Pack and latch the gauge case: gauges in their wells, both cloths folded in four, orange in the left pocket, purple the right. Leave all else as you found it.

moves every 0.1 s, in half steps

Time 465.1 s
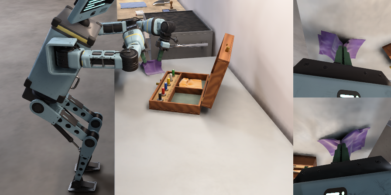C528 R491683722528596507477500597002e472648643 L513683727471596493523500403002e473641782

R500500500
hold
L500498500
hold
R500496500 L500496500
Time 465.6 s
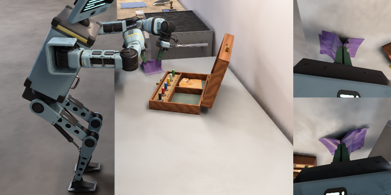C528 R491683722527596507477500597002e472648643 L513683726471596493522500403002e473641782

R500484500500502498500 L500484500
R500468500e500472500 L500468500
R498454498e500452498 L500454502498498500500e498466500
R498448498500498500500e499444496 L500448502e496458499
R498446498500496500500e498454498 L500446502500496500500e495460495
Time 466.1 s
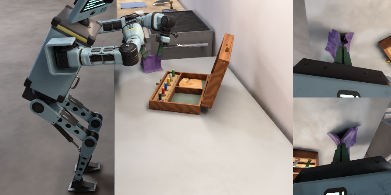C528 R491674721529596507477500597002e472639643 L513673727471595492523499403002e472634782

R498448498500496500500e498462500 L502448500e495460493
R500458498500496500500e496462497 L502458502500496500500e495466495
R502466498498494500500e493458495 L504464503500492498500e494472501
R503474494498490502500e495470495 L505474505498490498500
R507474493496486499500 L508474503496488499500
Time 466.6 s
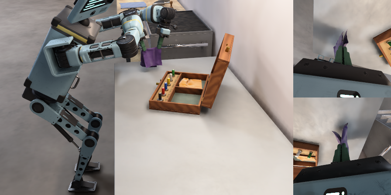C528 R492663721528596508471501596002e471629642 L513662727472596491529499404002e471626781

R511478491494484499500 L510480503494484499500
R514480490494482499500 L512480502492480497500
R516480488492480497500 L512480504493478495500
R520480485491478495500 L514482504493476495500
R523482483491476495500 L516484502491476495500
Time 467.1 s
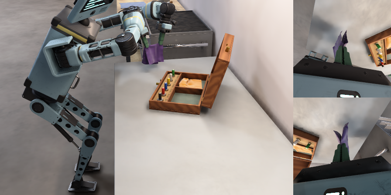C528 R496657718530595507455508589002e470626640 L516657728478595480546492411002e470624786

R525486483491474495500 L516486500491476495500
R527486484491474495500 L516486502491474495500
R527486484491474495500 L516486502491474493500
R527488484491474493500 L514488502491474493500
R527488484491476493500 L514488500491474493500e492494531
